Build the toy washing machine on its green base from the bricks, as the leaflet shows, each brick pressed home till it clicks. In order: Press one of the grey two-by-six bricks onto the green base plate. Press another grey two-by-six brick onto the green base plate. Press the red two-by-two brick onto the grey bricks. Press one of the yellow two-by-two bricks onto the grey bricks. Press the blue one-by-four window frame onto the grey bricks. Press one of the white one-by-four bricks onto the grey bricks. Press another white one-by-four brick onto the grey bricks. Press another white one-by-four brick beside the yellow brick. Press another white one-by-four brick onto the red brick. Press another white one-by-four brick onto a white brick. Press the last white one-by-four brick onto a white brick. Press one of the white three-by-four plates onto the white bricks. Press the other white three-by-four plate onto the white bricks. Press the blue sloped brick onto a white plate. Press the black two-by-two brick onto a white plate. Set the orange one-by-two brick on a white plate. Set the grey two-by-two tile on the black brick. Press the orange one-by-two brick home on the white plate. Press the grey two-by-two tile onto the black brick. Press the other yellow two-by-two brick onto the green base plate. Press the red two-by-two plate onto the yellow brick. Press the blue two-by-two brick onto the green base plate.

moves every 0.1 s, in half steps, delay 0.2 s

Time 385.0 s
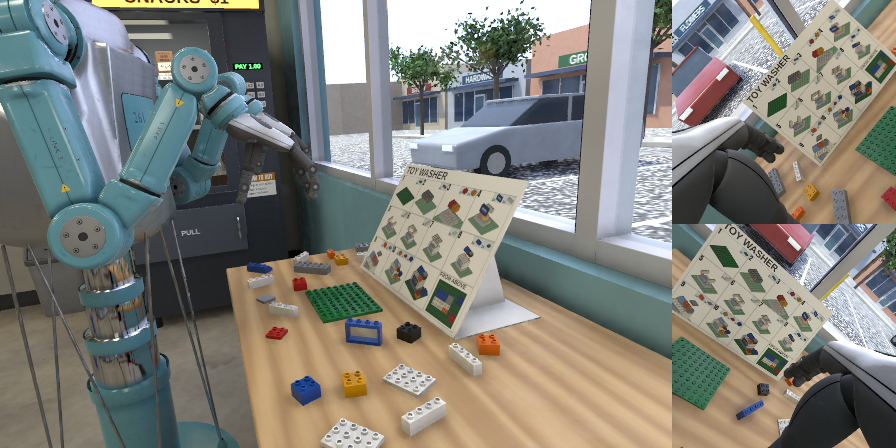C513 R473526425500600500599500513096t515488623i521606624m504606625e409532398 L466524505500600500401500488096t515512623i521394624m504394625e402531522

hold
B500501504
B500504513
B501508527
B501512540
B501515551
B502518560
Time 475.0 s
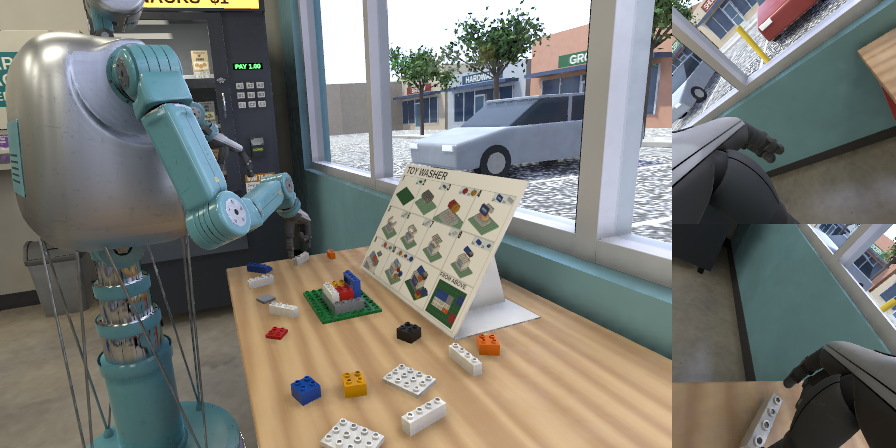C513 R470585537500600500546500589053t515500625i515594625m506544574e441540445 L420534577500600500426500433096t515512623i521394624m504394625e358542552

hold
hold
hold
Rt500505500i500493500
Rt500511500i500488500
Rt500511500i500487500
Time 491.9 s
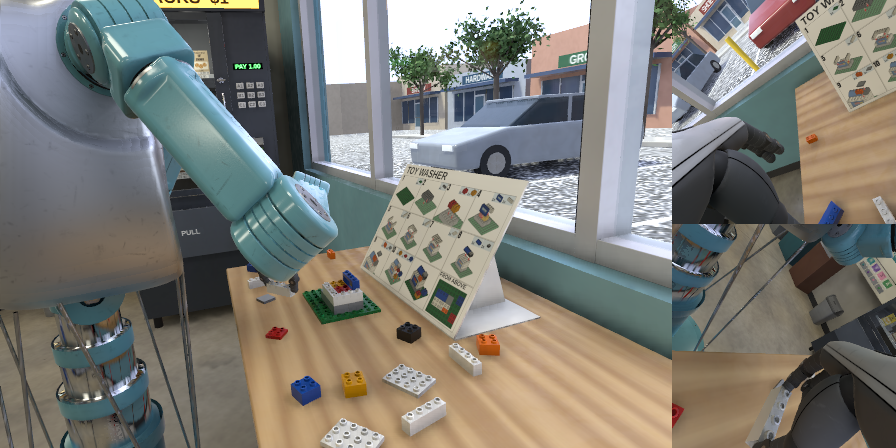C513 R466576453510599513421500561037t515511624i516583626m506544567e483526364 L442534506500600500426500433096t515512623i521394624m504394625e381542481

R524470515500566500500i502471494m500501498
R529476521500570500500t503529495
R533482522500572500500t502528495i502472495m500501499
R537486524502572500500i502473495
R539490524502572500500t502527495
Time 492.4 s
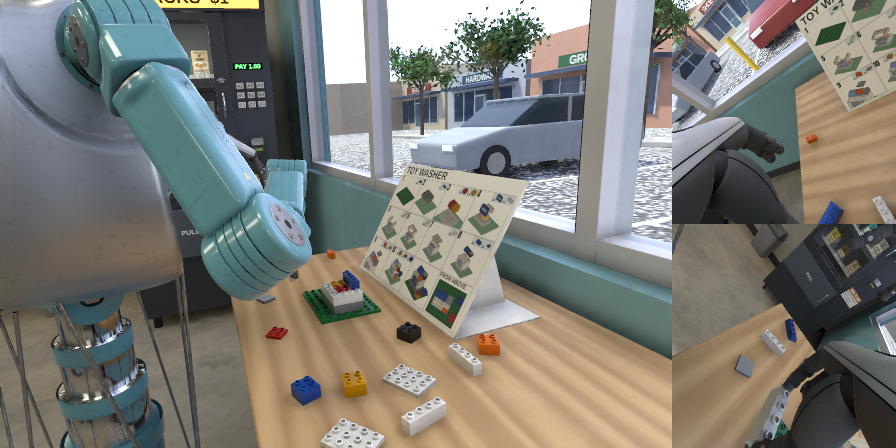C513 R472569456515599505468500595038t516511625i516583625m506545563e476530361 L442534506500600500426500433096t515512623i521394624m504394625e381542481

R539492524500570500500
R537494524498570500500
R539494526500572500500
R539496526500572498500
R537500526498570498500e469516578
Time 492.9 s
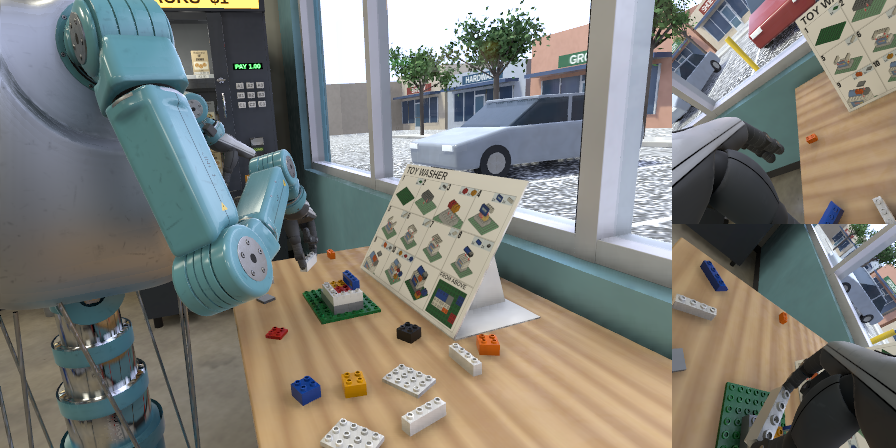C513 R482566462514599496533500594038t516510624i515583625m506545563e463540371 L442534506500600500426500433096t515512623i521394624m504394625e381542481

R535506526498568500500e502502570
R535510524500566500500e529492561
R530516519500562498500e524492554
R521522512500554498500e499496548
R511528507500540500500e484500536
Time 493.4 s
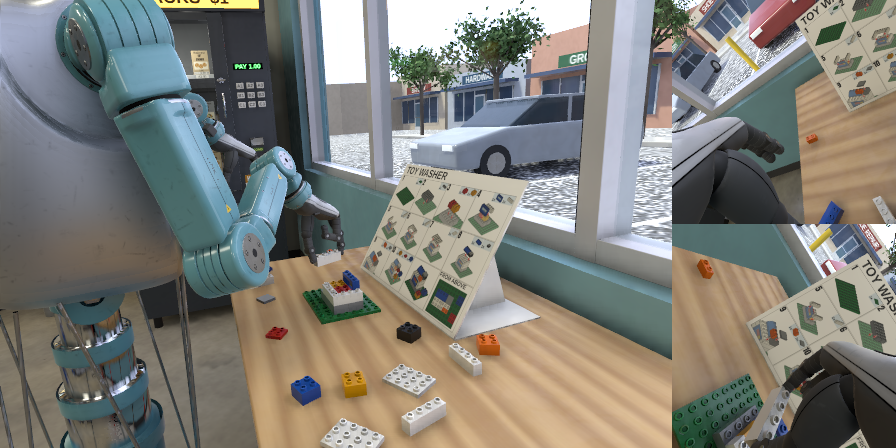C513 R493568468508599487586500551038t516510624i515583625m506545563e460542392 L442534506500600500426500433096t515512623i521394624m504394625e381542481

R504536504500528500500e482502520
R500542500500516500500
R498546500
R500538500
R500520500
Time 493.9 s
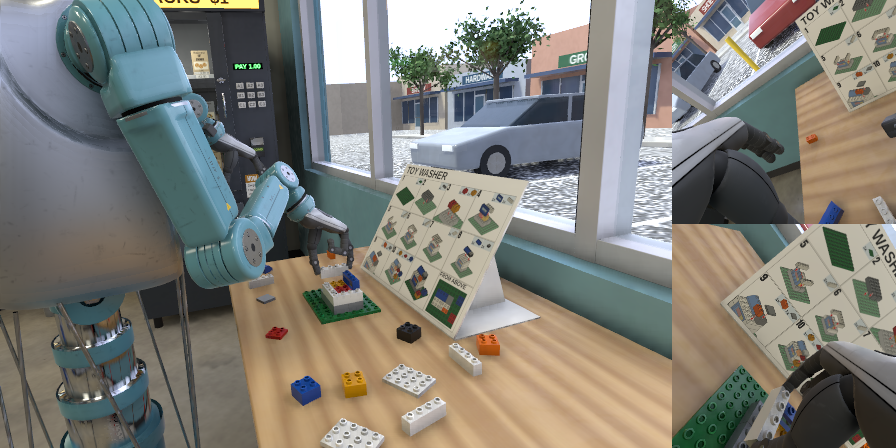C513 R494578469504599486595500530038t516510624i515583625m506545563e456543397 L442534506500600500426500433096t515512623i521394624m504394625e381542481

hold
hold
hold
R501502492
R500504486498498500500
R501504490
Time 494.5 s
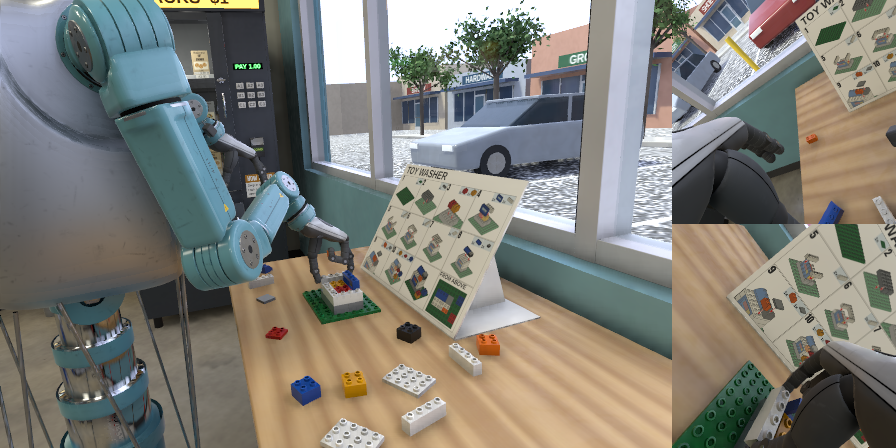C513 R494580469504599486595500530038t516510624i515583625m506545563e456543397 L442534506500600500426500433096t515512623i521394624m504394625e381542481

hold
R500504500e508498501
R500506500e512498499
Re510498499
hold
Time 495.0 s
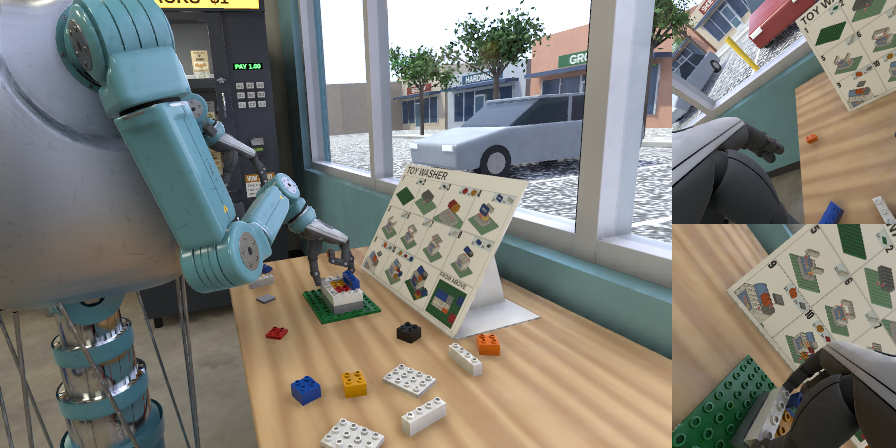C513 R494581467505599485595500531038t516510624i515582625m506545563e457543395 L442534506500600500426500433096t515512623i521394624m504394625e381542481

hold
R500506500
R500510500
R500514500
R500518500
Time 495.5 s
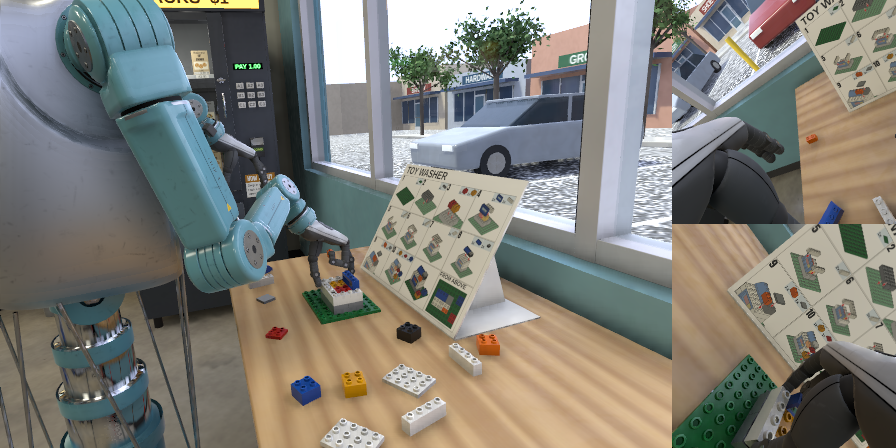C513 R494582468505599485595500531038t516510624i515582625m506545563e457543394 L442534506500600500426500433096t515512623i521394624m504394625e381542481

R500520498t501527496i502475496
R500520498
hold
hold
Rt503527496
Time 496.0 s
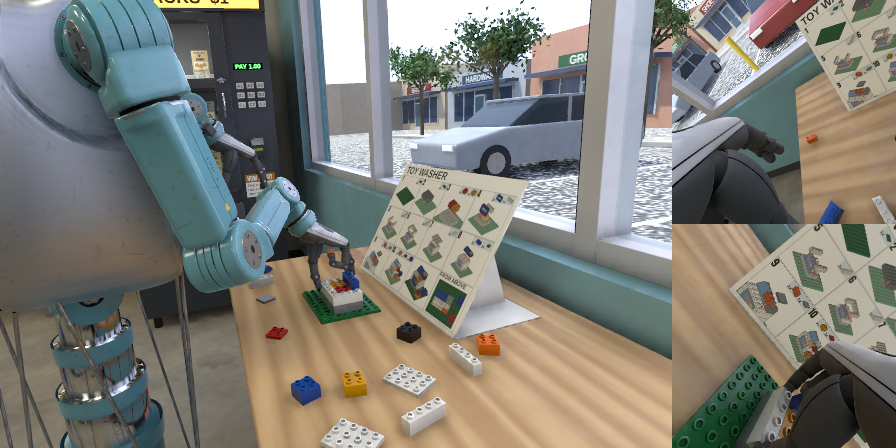C513 R494583468505599486595500531039t514509624i514582625m506545563e457543395 L442534506500600500426500433096t515512623i521394624m504394625e381542481

hold
Rt502520498i503481498
R500514496t501507500i501494500
R500512496t500499500i500501500
R500508496t500499500i500501500
R500502496t500498500i500501500
R500498498t500498500i500502500
R500496498t500495500i500506500m500500502
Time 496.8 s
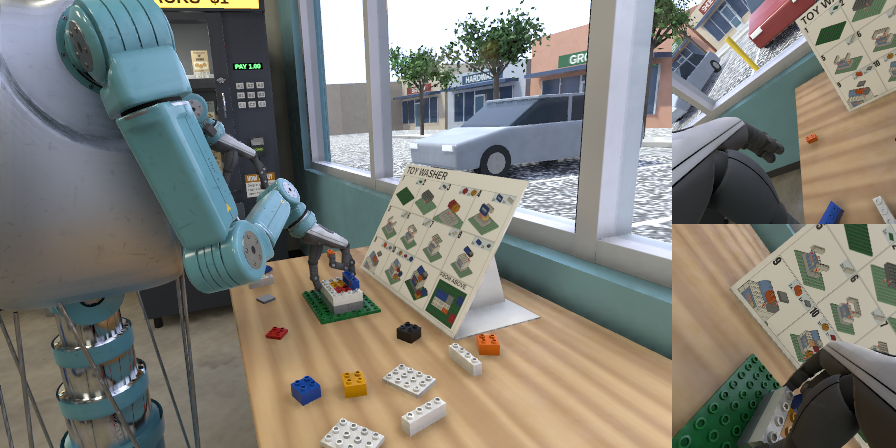C513 R494584468505599485595500531042t514507624i514584625m506545563e457543394 L442534506500600500426500433096t515512623i521394624m504394625e381542481

R500496500t501492500i501511500m500500503
R500492500t501494500i501508500m500498508
R500466502t501497500i501504500m500498508
R496440504m500499507
R476432515502498502500m500500504
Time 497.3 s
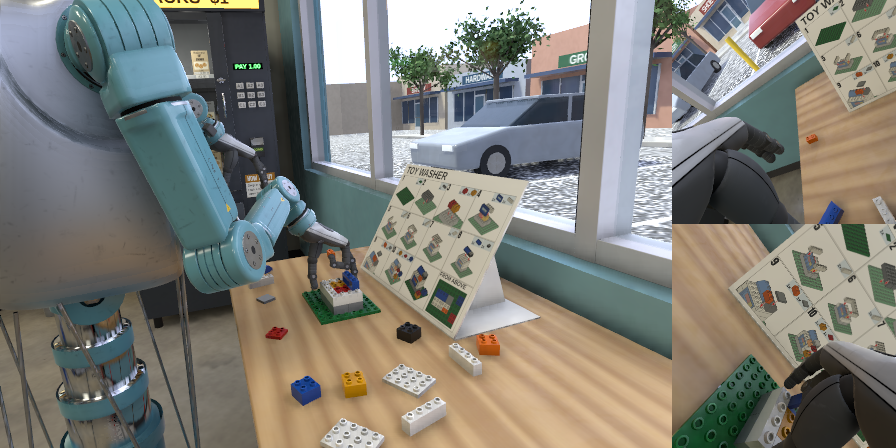C513 R494582467504599485595501531053t515500624i514594625m506544568e457543394 L442534506500600500426500433096t515512623i521394624m504394625e381542481

R451442528504494502500
R428472542506492501500m500500502e477500529
R415504550508492503500e467502528
R412522554508492503500
R410528555508490503500e467500528
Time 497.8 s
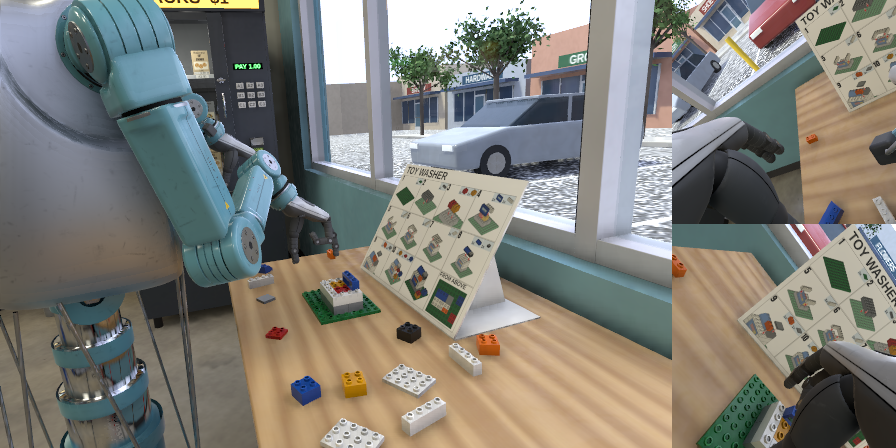C513 R480570476504599490593500536053t515500624i515594625m506543574e453543401 L442534506500600500426500433096t515512623i521394624m504394625e381542481

R410530555508490503500e493494531
R412532554508492503500e512488535
R417530550507492505500e517484540
R425528545507492505500e515482541
R441528533506494503500e510486533
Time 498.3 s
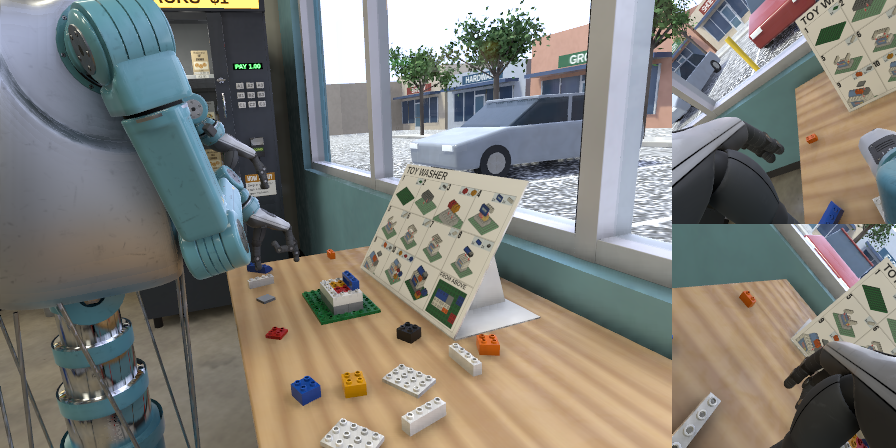C513 R458577489503600496590499543053t515500624i515594625m506543574e450542408 L442534506500600500426500433096t515512623i521394624m504394625e381542481

R460526523e507490523
R479516512e504494514
R494506505500498502500
hold
hold
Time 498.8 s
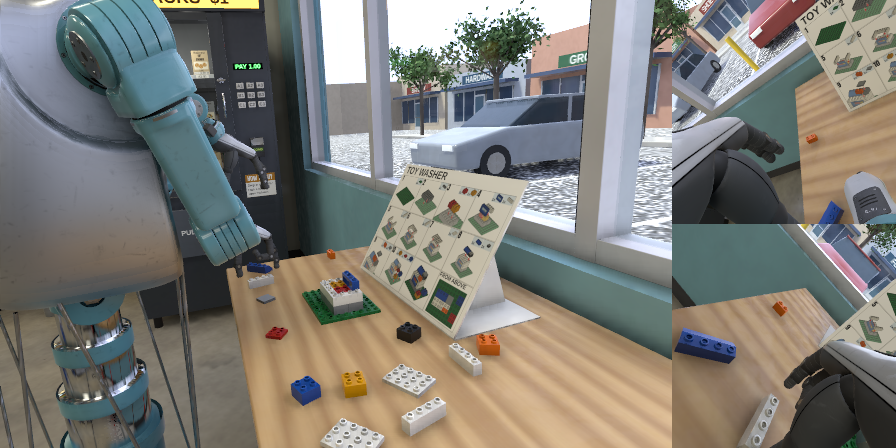C513 R447583496501600500589499546053t515500624i515594625m506543574e452538416 L442534506500600500426500433096t515512623i521394624m504394625e381542481

R504504500502500502500
R506508501e512496501
R504516502e515494504
R502522502e511494505
R500524500e508496503
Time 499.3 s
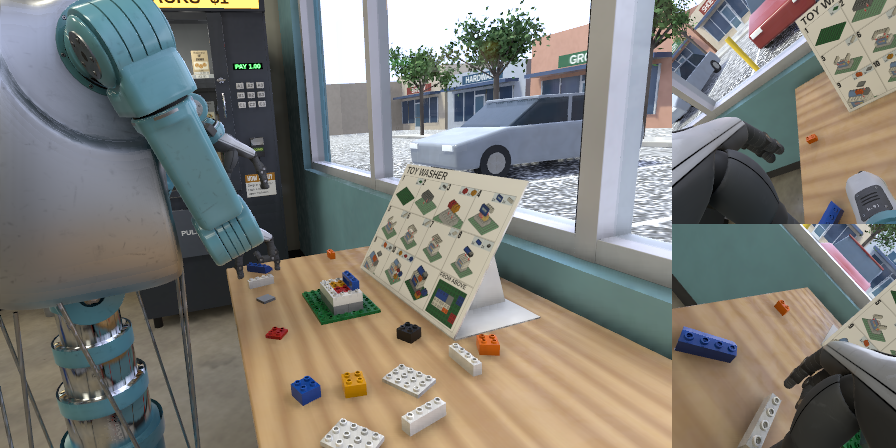C513 R448585496500600501589500546053t515500624i515594625m506543574e454538416 L442534506500600500426500433096t515512623i521394624m504394625e381542481

R500522498e508496503
R500514500
hold
hold
hold
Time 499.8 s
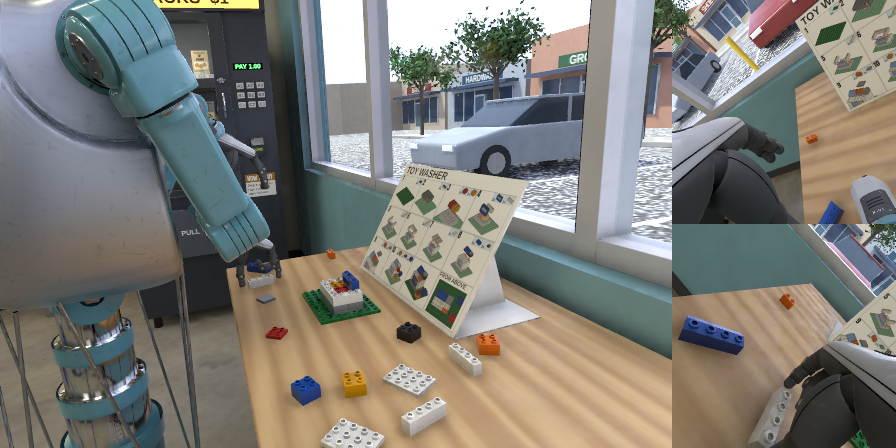C513 R448589496500600501589500546053t515500624i515594625m506543574e455537417 L442534506500600500426500433096t515512623i521394624m504394625e381542481

Rt500507500i500494500
Rt500512500i500488500
Rt500513500i500487500
Rt500503500i501497500
Rt500512500i501488500m500500498
Rt501524497i502476497m500500497
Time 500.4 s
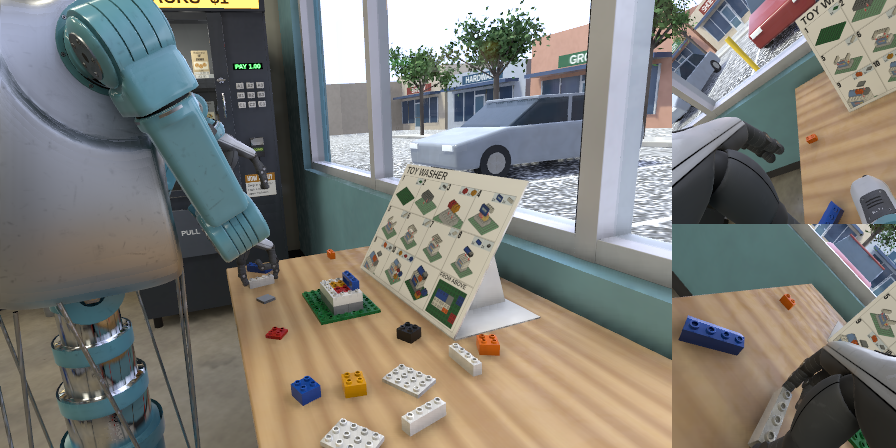C513 R448589496500600501589500546040t515509624i515584625m506543574e455537417 L442534506500600500426500433096t515512623i521394624m504394625e381542481

Rt502533494i503468494
Rm500500497
R502486498t503533493i504468493m500500497e512496503
R504462498500498500500i503467493m500500497e531488509
R511450491500488500500m500500497e546488497
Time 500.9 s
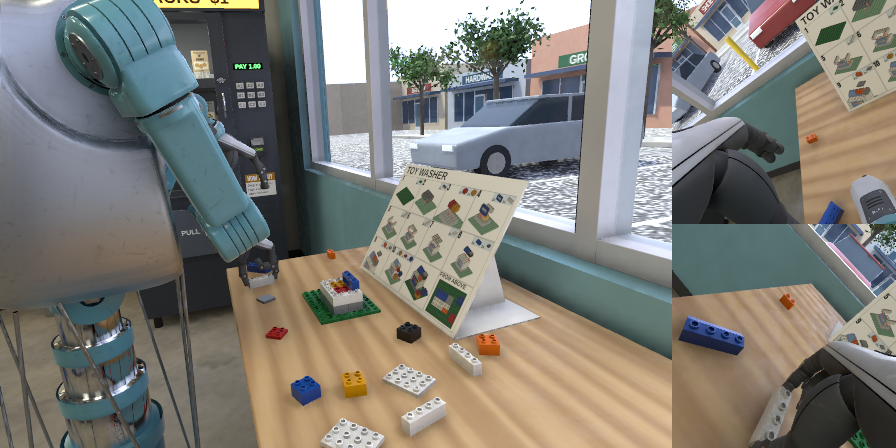C513 R448588496500600501589500546037t515511624i516583625m506543570e456537417 L442534506500600500426500433096t515512623i521394624m504394625e381542481

R522454481500474500500m500500497e558490475
R536462466498462500500t502531493i503468493m500500497
R549466452498452500500t502530494i503470494m500500497
R562468443500444500500t501528495i503471495m500500497
R569468438500438500500t501527495i503473495m500501498
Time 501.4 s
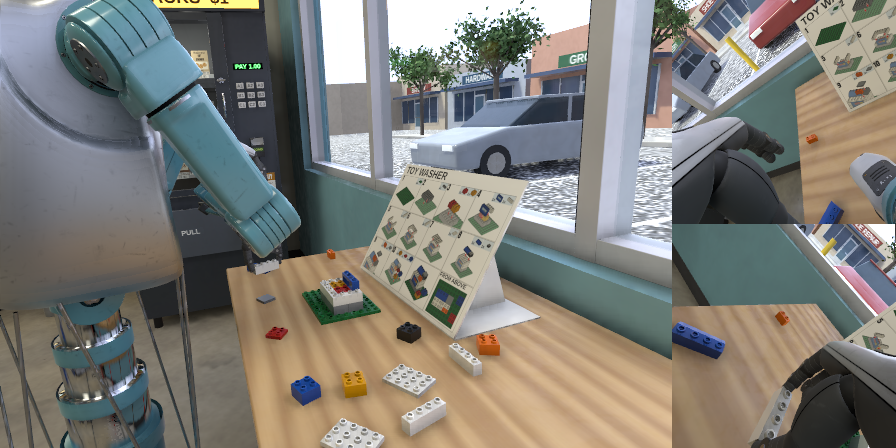C513 R455576489500600500573500568037t516511624i514583625m506543566e474533408 L442534506500600500426500433096t515512623i521394624m504394625e381542481

R573468433500434502500t501526496m500501498
R575470433500434502500t501525496i503474496
R575474431500434500500m500501499
R575478431498434500500i502475496
R573486433498438502500
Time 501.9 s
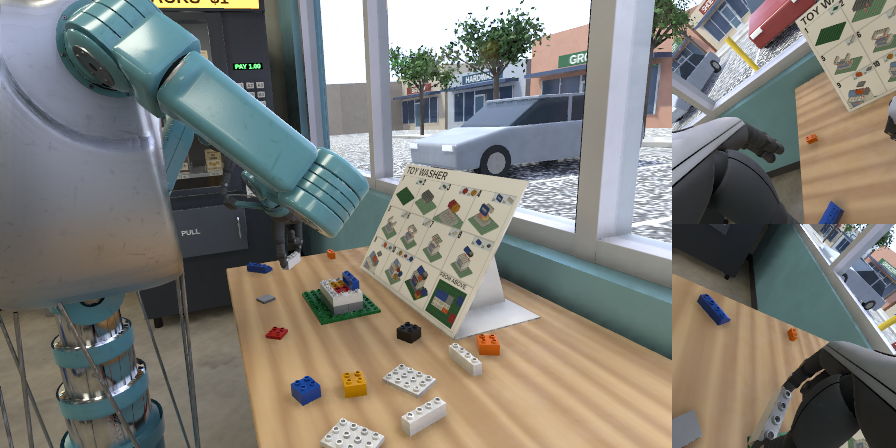C513 R474569471500600501522499598038t515511624i515583625m506544563e498516380 L442534506500600500426500433096t515512623i521394624m504394625e381542481

R568496442500444502500t502527495i503473495
R557510453500454502500
R543522467500464502500
R526534481500476500500t502528495i502472495
R513544490500488500500
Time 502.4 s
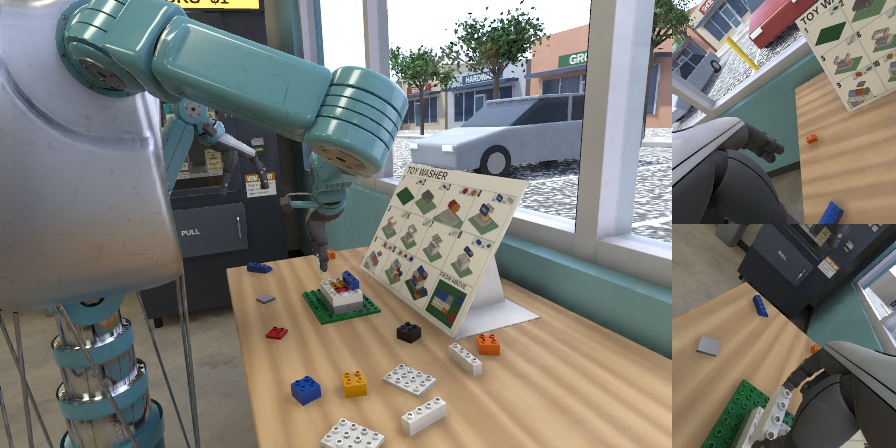C513 R490569457500600500475500597038t515511624i516583625m506545563e505498367 L442534506500600500426500433096t515512623i521394624m504394625e381542481

R504538498
hold
R500504500
hold
hold
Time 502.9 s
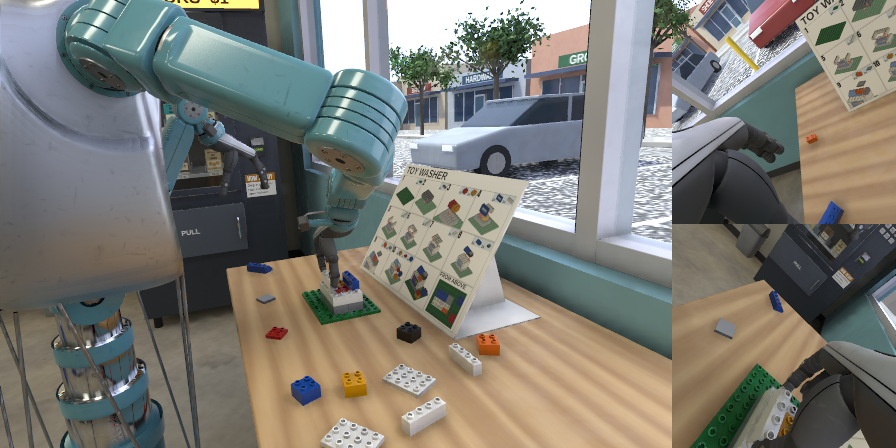C513 R491576456499600500470500595038t515511624i515583625m506545563e505500368 L442534506500600500426500433096t515512623i521394624m504394625e381542481

R498502498
R497504494
R500506496
R500506498
R500506500
R500506500
hold
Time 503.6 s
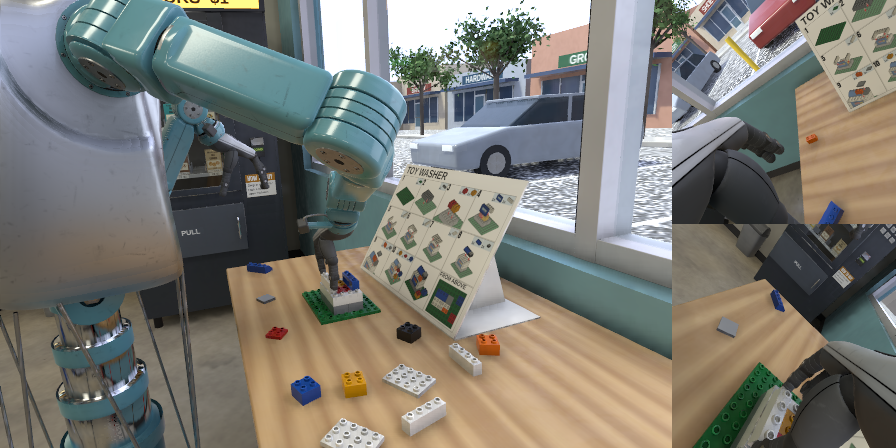C513 R491577455499600500470500595038t515511624i515583625m506545563e505500368 L442534506500600500426500433096t515512623i521394624m504394625e381542481

hold
R500508500
R500512500
R500514500
R500518500
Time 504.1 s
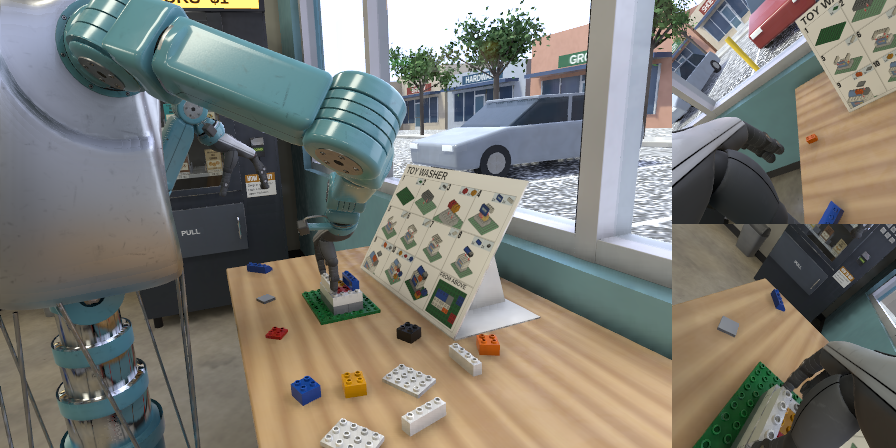C513 R491577456500600501470499595038t515511624i515583625m506545563e505500368 L442534506500600500426500433096t515512623i521394624m504394625e381542481

R500518500
R500522498
hold
hold
R500516498t501522498i502481498
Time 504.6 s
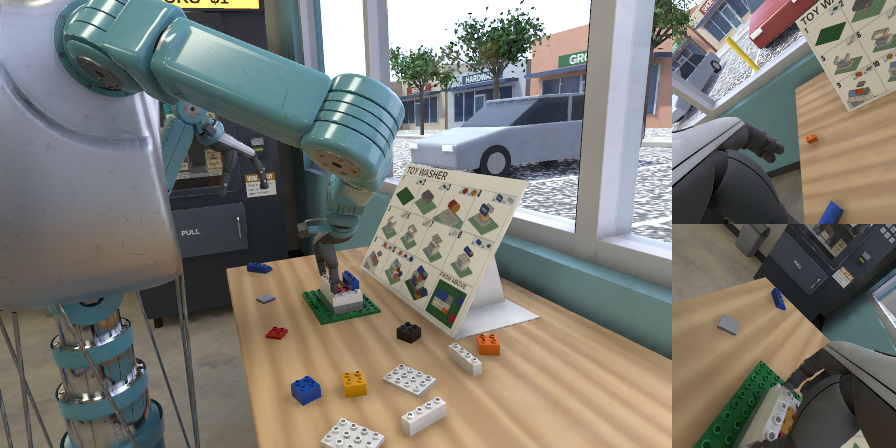C513 R491579456500600501470499595039t516510624i515582625m506545563e504501368 L442534506500600500426500433096t515512623i521394624m504394625e381542481

R500514496t500507500i500494500
R500510498t500499500i500501500
R500508498t500499500i500501500
R500504498t500498500i500502500
R500500496t500498500i500502500
R500500498t500495500i500505500m500500502
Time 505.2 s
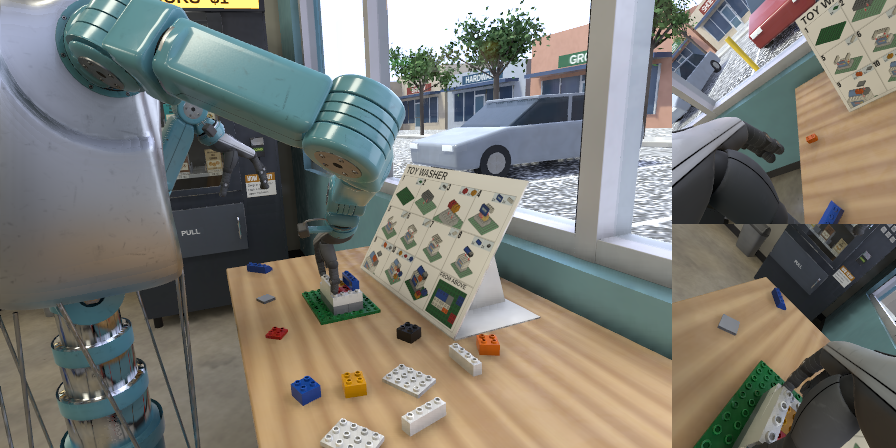C513 R491579456500600500470500595042t515507624i515584625m506545563e504501368 L442534506500600500426500433096t515512623i521394624m504394625e381542481

R502494500t500492500i500510500m500499506
R504470498t500494500i501511500m500498507
R509446491i500506500m500499508e508466483
R530450466i500501500m500500506
R554468442i500498500
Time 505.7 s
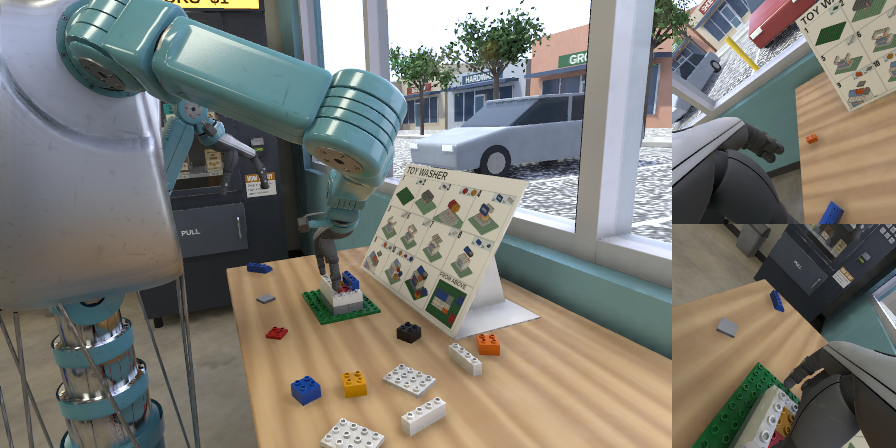C513 R492573455500600500470500595054t515500624i515595625m506543570e505497366 L442534506500600500426500433096t515512623i521394624m504394625e381542481

R566488426500498500500m500500502
R570500424m500500501
R570508424
R570514424t500501500
R570518422
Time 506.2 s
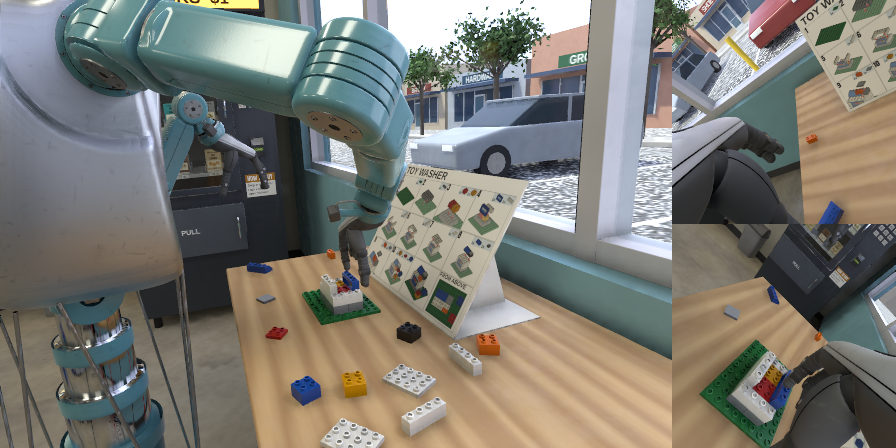C513 R507569438500600501469499595053t515500624i515593625m506543574e503490355 L442534506500600500426500433096t515512623i521394624m504394625e381542481

R570520422
R570520424498498500500
R570522424
R568522426500498498500
R566522426e503510508
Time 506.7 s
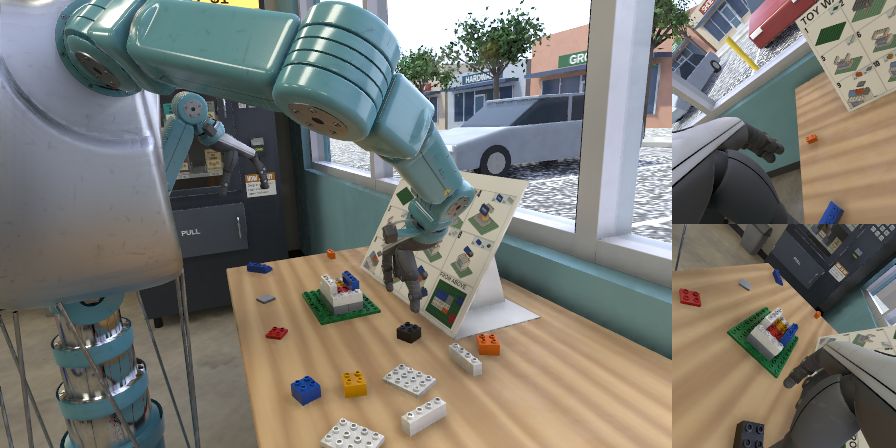C513 R527574416499600500468500595053t516501624i515593625m506544574e500489348 L442534506500600500426500433096t515512623i521394624m504394625e381542481

R563522430e506514515
R557524439e507522523
R541528455
R527528471
R512518485
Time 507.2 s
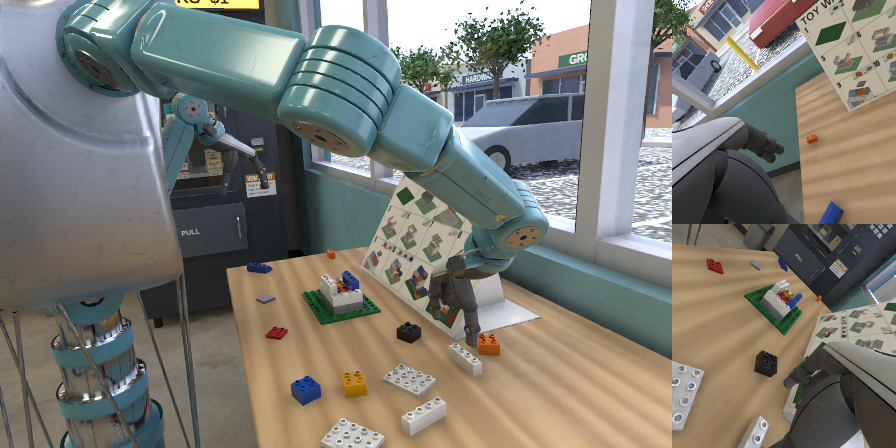C513 R543580399500600501468499595053t516501624i515593625m506544574e501494352 L442534506500600500426500433096t515512623i521394624m504394625e381542481

hold
hold
hold
R498506500498498500500
R498512498
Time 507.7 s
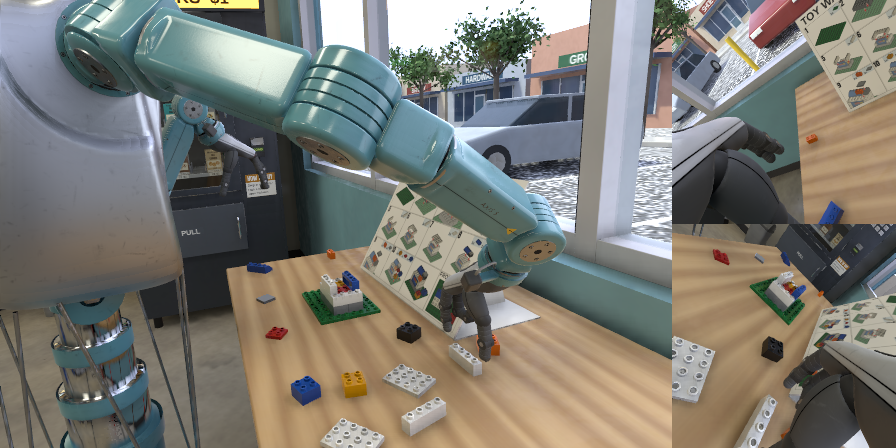C513 R544583397500600500468500595053t516501624i515593625m506544574e501496354 L442534506500600500426500433096t515512623i521394624m504394625e381542481

R498518498
R500522498
R500524500
R500522500
R500514500
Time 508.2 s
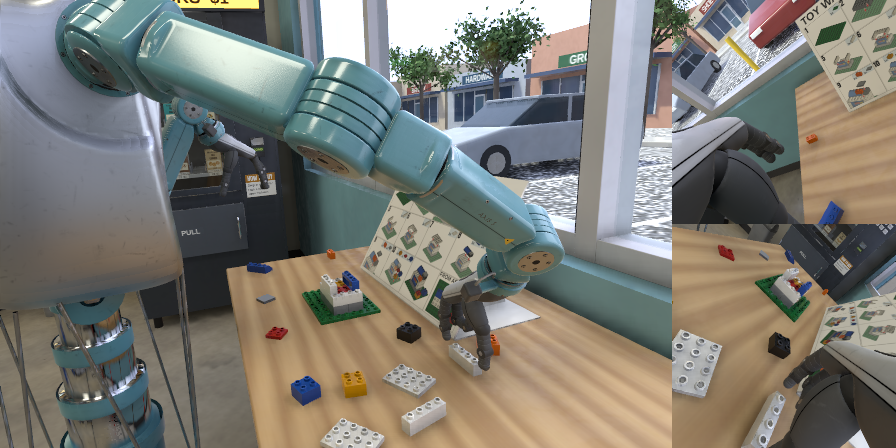C513 R544587397500600500467500594053t516501624i515593625m506544574e501498356 L442534506500600500426500433096t515512623i521394624m504394625e381542481

hold
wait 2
Rt500506500i500493500
Rt500512500i500488500
Rt500513500i500487500
Rt500504500i500496500
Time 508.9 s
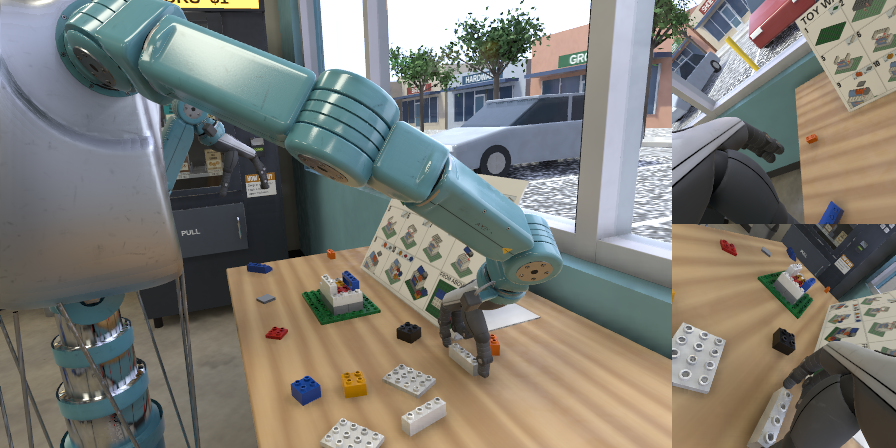C513 R544589397500600500467500594045t516505624i515587625m506544574e501501358 L442534506500600500426500433096t515512623i521394624m504394625e381542481

Rt500512499i501487499m500500498
Rt501524497i502476497m500500497
Rt502532494i503468494
Rm500500497
R500484500t502534493i503467493m500500497
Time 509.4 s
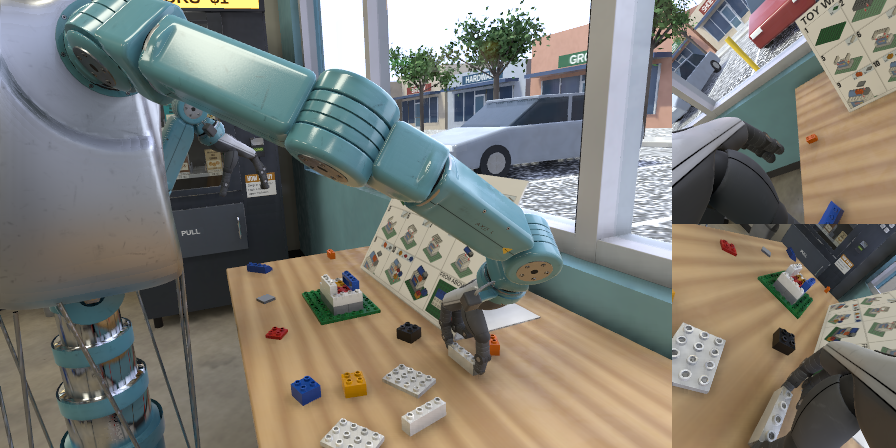C513 R544589397500600500467500594038t515510624i516582625m506544571e501500358 L442534506500600500426500433096t515512623i521394624m504394625e381542481

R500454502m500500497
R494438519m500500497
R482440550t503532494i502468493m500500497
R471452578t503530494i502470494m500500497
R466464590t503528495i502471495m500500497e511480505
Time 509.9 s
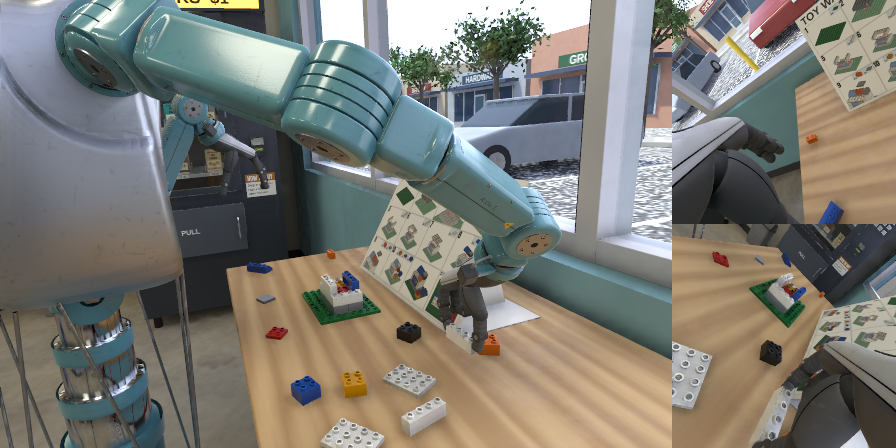C513 R542578402500600499467501594037t515511624i516583625m506544567e501493352 L442534506500600500426500433096t515512623i521394624m504394625e381542481

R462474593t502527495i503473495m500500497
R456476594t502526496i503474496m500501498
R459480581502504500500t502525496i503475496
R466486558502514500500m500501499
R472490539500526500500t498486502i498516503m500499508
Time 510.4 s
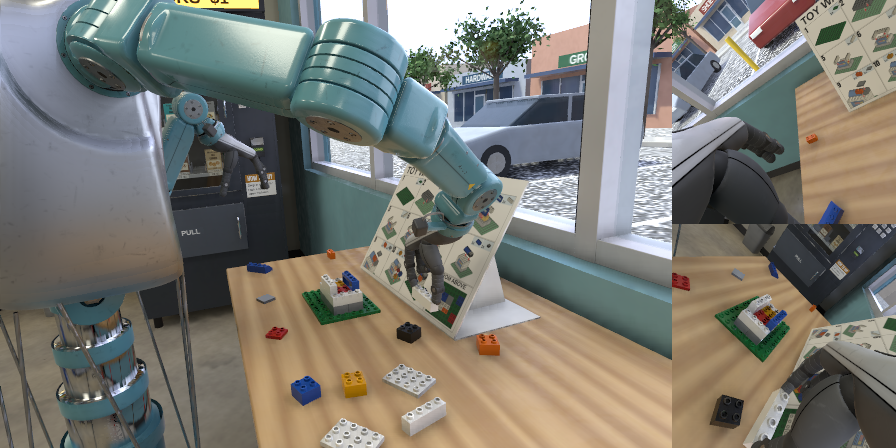C513 R532571425500600499468501595009t517529622i517562623m506544563e503490354 L442534506500600500426500433096t515512623i521394624m504394625e381542481

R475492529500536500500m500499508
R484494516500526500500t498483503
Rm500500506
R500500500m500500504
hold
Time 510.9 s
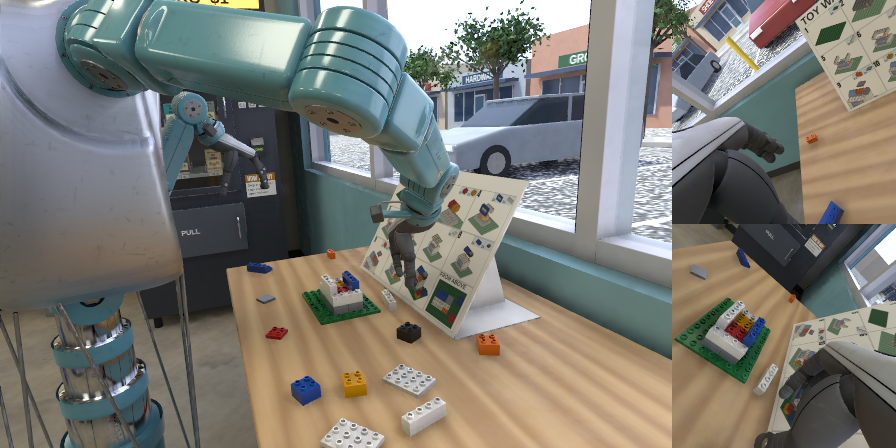C513 R527569432501600499488501599029t515516624i515578625m506543572e503488352 L442534506500600500426500433096t515512623i521394624m504394625e381542481

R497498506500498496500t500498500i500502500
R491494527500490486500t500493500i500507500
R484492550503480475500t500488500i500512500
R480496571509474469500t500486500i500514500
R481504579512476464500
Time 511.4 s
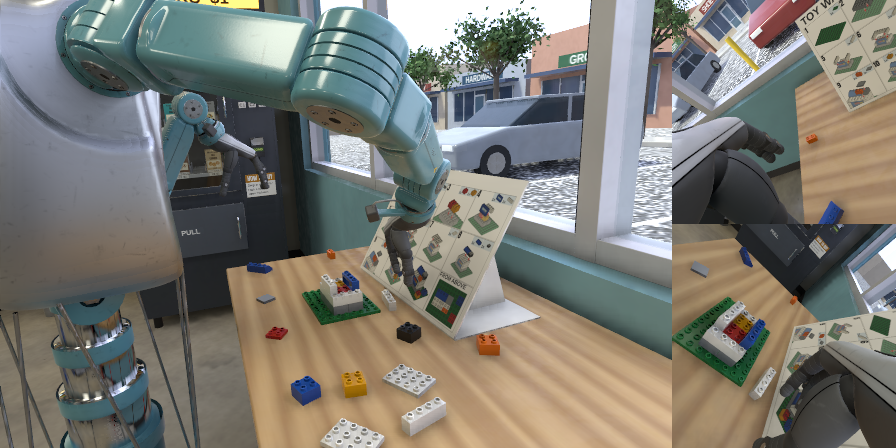C513 R525568437510599500481502598039t515510624i515584626m506543574e504489354 L442534506500600500426500433096t515512623i521394624m504394625e381542481

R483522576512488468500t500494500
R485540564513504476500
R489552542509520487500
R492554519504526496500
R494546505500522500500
